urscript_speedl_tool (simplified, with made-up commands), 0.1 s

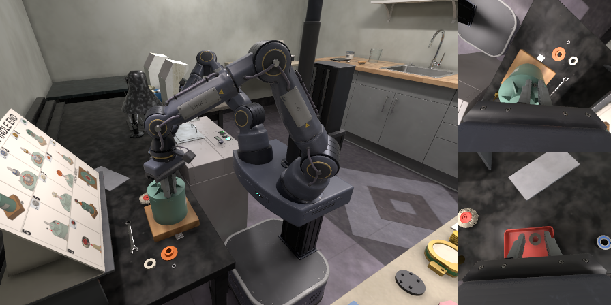R -339 553 907, -48 84 -26, -48 0 88, 40. L -179 450 560, 0 100 0, -54 0 -84, 13. Base. Camera 1366, 0 49 87, 100 0 0

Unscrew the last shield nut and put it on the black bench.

right: speedl(in_tool([0.000, 0.000, 0.000, 0.00, 0.00, 0.00]), a=5)
right: rq_move(163)
left: speedl(in_tool([-0.003, 0.000, 0.000, 0.01, 0.01, 1.64]), a=5)
left: rq_move(225)
set_base([0.000, 0.000, 0.00])
